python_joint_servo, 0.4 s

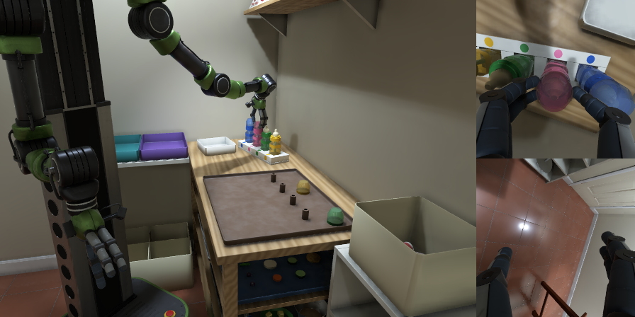R joints 14 -11 117 0 -103 0, 471 -320 907, 66 -17 -73, 71 -18 68, 126, tips 0 -75 146, 12 74 147, -12 74 147. L joints 77 45 48 -39 -85 -102, 158 872 957, 1 -1 -100, -90 43 -1, 45, tips 0 31 145, 12 -31 146, -12 -31 147. Torso joints 696. Base. Camera 994 -642 1350, -51 80 -32, 84 54 0
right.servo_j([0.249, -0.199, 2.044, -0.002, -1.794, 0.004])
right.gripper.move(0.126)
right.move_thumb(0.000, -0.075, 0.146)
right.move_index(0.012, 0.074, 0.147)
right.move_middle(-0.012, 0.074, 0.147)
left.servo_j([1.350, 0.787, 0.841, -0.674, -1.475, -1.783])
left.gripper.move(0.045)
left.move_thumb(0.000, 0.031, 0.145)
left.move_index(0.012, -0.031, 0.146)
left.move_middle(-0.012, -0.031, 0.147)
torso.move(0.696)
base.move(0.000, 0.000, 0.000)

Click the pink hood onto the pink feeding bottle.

right.servo_j([0.249, -0.200, 2.044, -0.001, -1.794, 0.003])
left.servo_j([1.351, 0.785, 0.841, -0.673, -1.474, -1.784])
left.gripper.move(0.057)
left.move_thumb(0.000, 0.040, 0.145)
left.move_index(0.012, -0.038, 0.146)
left.move_middle(-0.012, -0.038, 0.147)
base.move(0.000, 0.000, -0.001)
